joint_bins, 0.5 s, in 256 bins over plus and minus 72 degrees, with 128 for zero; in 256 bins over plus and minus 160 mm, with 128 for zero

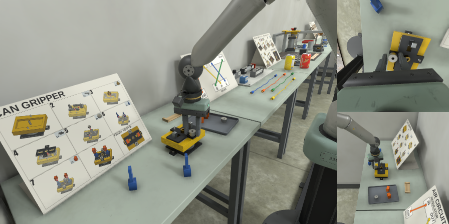R joints 47 30 -10 107 8 43 103, 323 -407 877, 0 0 -100, 27 -96 0, 33. Torso joints 477. Camera 804 -42 1229, -65 -64 -41, -67 73 -8

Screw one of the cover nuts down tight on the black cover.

148 127 153 128 110 127 29 76 128
